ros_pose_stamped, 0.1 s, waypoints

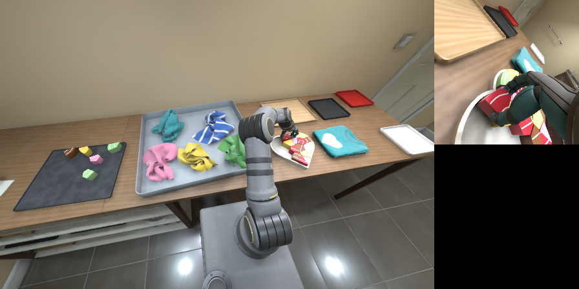R 482 -345 51, -1 -1 -100, 3 -100 1, 47, tips 13 9 104, 18 69 105, 4 69 105. Base. Head -10 52. Camera 14 145 678, 61 -11 -79, -17 -98 0
pose: {position: {x: 0.4823, y: -0.3447, z: 0.0515}, orientation: {x: 1.000, y: 0.015, z: -0.006, w: 0.005}}
gripper: {position: 0.0472}
thumb: {thumb_x: 0.0128, thumb_y: 0.0087, thumb_z: 0.1044}
index: {index_x: 0.0180, index_y: 0.0686, index_z: 0.1050}
middle: {middle_x: 0.0037, middle_y: 0.0686, middle_z: 0.1049}
base: {forward: 0.0000, left: 0.0000, turn_left: 0.000}
head: {pan: -0.175, tilt: 0.907}

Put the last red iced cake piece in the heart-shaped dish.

pose: {position: {x: 0.4823, y: -0.3449, z: 0.0507}, orientation: {x: 1.000, y: 0.015, z: -0.006, w: 0.004}}
gripper: {position: 0.0536}
thumb: {thumb_x: 0.0128, thumb_y: 0.0065, thumb_z: 0.1044}
index: {index_x: 0.0180, index_y: 0.0715, index_z: 0.1050}
middle: {middle_x: 0.0037, middle_y: 0.0715, middle_z: 0.1050}
base: {forward: 0.0000, left: -0.0005, turn_left: 0.000}
